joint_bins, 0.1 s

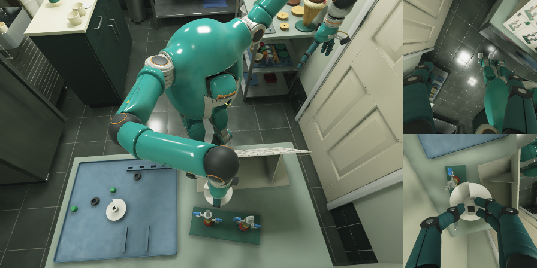R joints 99 67 -65 76 104 -107 -104, 505 -304 317, -5 4 -100, -74 67 7, 16, tips 0 -16 145, 12 16 146, -12 17 146. L joints 9 132 21 115 -44 88 -56, 300 321 360, 0 0 -100, 0 -100 0, 126, tips 0 75 145, 12 -74 147, -12 -74 147. Torso joints 484. Base. Camera 636 -428 939, -44 26 -86, 56 83 -3

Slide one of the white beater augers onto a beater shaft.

131 115 127 113 124 128 126 2 128 128 128 128 128 128 128 128 128 128 128 128 128 128 128 128 255 128 128 128 128 128 128 128 128 128 128 128 128 128
